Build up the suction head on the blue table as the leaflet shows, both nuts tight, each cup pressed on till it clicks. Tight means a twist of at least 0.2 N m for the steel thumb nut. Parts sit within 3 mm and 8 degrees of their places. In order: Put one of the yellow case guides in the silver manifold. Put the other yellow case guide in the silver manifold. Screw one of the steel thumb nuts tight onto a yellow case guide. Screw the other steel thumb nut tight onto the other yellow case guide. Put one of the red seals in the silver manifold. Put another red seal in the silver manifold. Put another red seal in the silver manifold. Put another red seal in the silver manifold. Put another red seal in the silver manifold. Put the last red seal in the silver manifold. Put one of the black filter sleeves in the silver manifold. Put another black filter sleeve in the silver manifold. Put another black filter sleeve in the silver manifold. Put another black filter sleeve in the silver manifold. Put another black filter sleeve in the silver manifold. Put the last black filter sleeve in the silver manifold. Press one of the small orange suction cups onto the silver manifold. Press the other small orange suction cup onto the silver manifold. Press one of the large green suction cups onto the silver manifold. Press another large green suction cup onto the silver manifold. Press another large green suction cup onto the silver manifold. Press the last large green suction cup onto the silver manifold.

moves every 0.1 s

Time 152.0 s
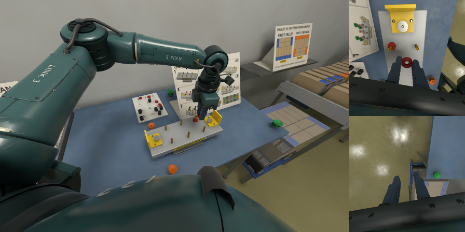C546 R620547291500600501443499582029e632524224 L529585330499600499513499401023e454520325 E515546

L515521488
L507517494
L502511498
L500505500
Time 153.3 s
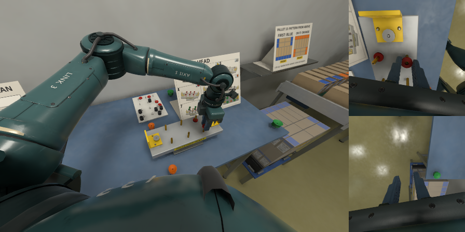C546 R620547291500600501443499582029e632524224 L533595327500600499513499401023e459525325 E515546

hold
hold
hold
L500508501
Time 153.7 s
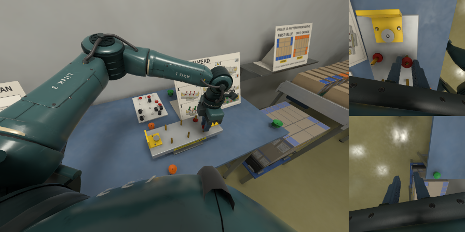C546 R620547291500600501443499582029e632524224 L533596327500600499513499401023e459526325 E515546

L501516501
L501518501
L500513501
L500508501
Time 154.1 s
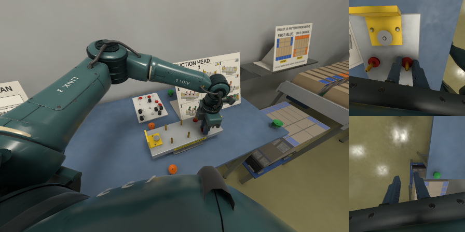C546 R620547291500600501443499582029e632524224 L533602327500600499513499401023e460529326 E515546

L500504501500500500515
L500502501500500500509
L500501500
hold
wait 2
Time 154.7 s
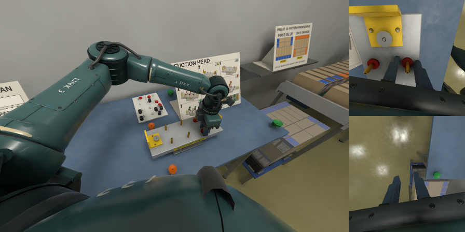C546 R620547291500600501443499582029e632524224 L533603327500600499513499401032e459530326 E515546

L497491499500498500500
L492481500501495500500
L479473504502490500500
L466471508502485500505
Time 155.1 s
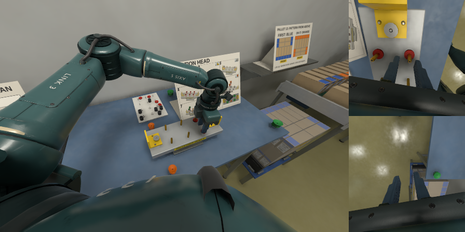C546 R620547291500600501443499582029e632524224 L530598327500600500518500402032e454525326 E515546

L459472512502483500500
L457474517503482500500
L458477522503482499497e459484493
L458480526503482499500
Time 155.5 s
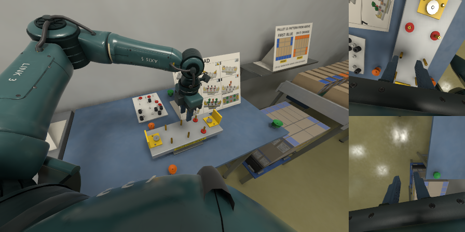C546 R620547291500600501443499582029e632524224 L510585335501600505547504412037e435518324 E515546

L459484529503482500500
L460487532503482500500
L462491536503481499500
L463494538503481498500
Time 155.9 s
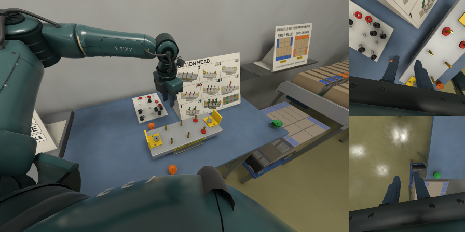C546 R620547291500600501443499582029e632524224 L492579349500600510569507428034e421516320 E515546

L466498540503482498500
L469501542503482498500
L473507544503482498500
L475512545503482498500e501506502
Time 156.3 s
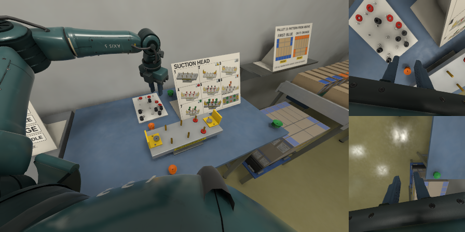C546 R620547291500600501443499582029e632524224 L478580368500599514587506451034e415519319 E515546

L480519544504483498500
L486525543504483497500
L491532540504482497500
L496538536504482497500
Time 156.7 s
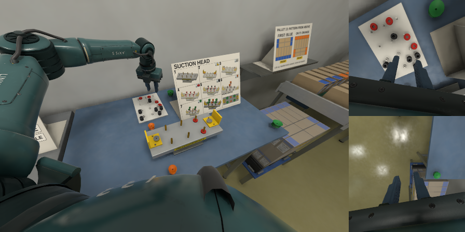C546 R620547291500600501443499582029e632524224 L471588385500598518596505473034e420525322 E515546

L501543528504483497500
L505544520504484496500
L505536512503487497500
L504525507502491498500
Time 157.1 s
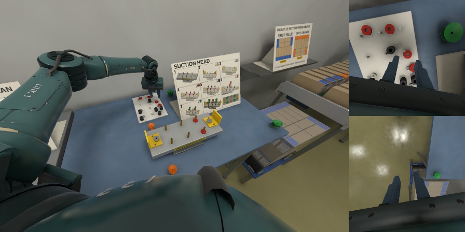C546 R620547291500600501443499582029e632524224 L471608396500597522600500500034e428536325 E515546

L503512503
hold
hold
hold
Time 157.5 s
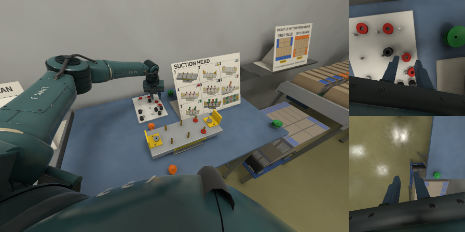C546 R620547291500600501443499582029e632524224 L472611397500597523600499504034e429537326 E515546

hold
L500510502
L500518505
L501518505
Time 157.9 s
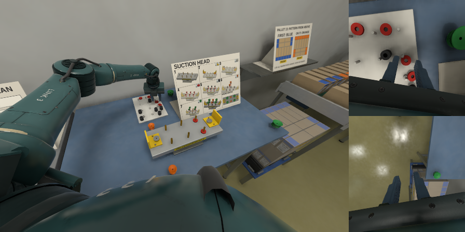C546 R620547291500600501443499582029e632524224 L472616398500597523600499504034e431540326 E515546

L500513504501500500500
L500508502
hold
hold
L500501500500500500466
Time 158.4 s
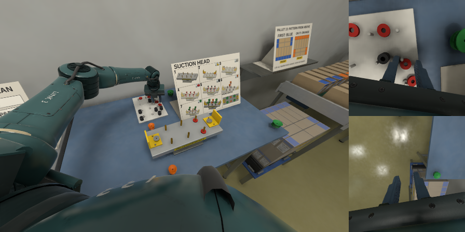C546 R620547291500600501443499582029e632524224 L472619399500597524600499504034e432542326 E515546

hold
hold
hold
hold
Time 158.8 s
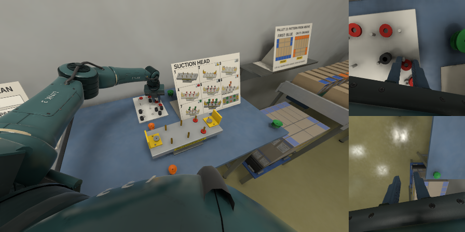C546 R620547291500600501443499582029e632524224 L472619399500597524600499504023e432542326 E515546

hold
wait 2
L500491500
L499481497
L495470486
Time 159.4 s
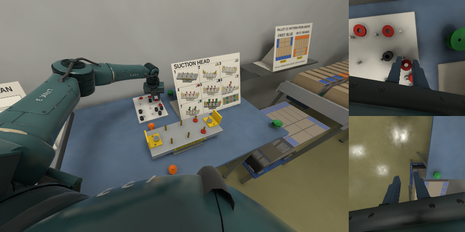C546 R620547290500600501443499582029e632524224 L471613398500597524600499504022e431540326 E515546

L493467473e468472491
L497466463e468472489
L504469457e473475488
L511472455
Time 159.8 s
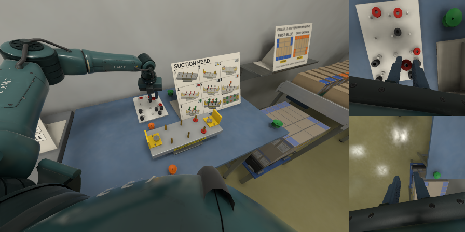C546 R620547291500600501443499582029e632524224 L471598381500597525600499504022e417528321 E515546

L516475454
L520478455
L524480456
L527482457
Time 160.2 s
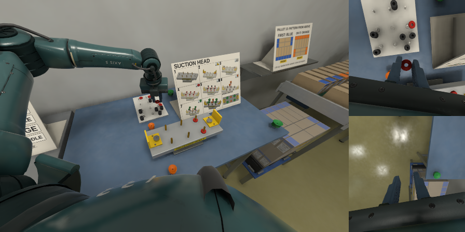C546 R620547291500600501443499582029e632524224 L481589362500597525600499504022e413521318 E515546

L530484457
L533488460e520484504
L537491463
L541498467
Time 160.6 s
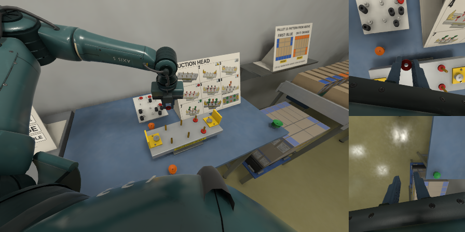C546 R620547291500600501443499582029e632524224 L496584344500597525600499504022e422515320 E515546

L542506472
L532515483
L520520493
L509518498
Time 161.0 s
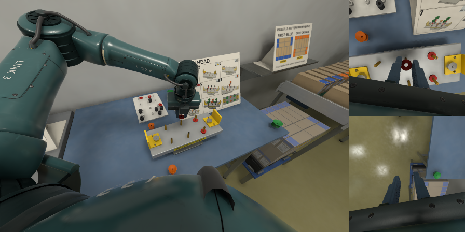C546 R620547291500600501443499582029e632524224 L508591338499597524600500504022e436516324 E515546

L502511500
L500505501
hold
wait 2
L499501500
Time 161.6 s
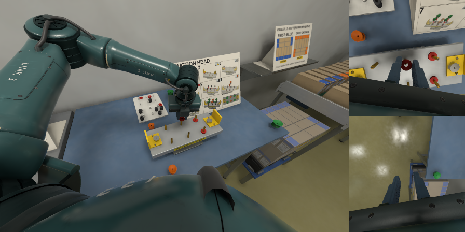C546 R620547291500600501443499582029e632524224 L508593338500597524600499504022e437518324 E515546

L499502501
L499504501
L499505501
L500505500
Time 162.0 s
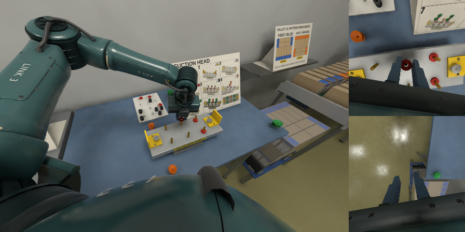C546 R620547291500600501443499582029e632524224 L508594338500597524600499504022e437519324 E515546

L500505500
hold
hold
L500500500
hold
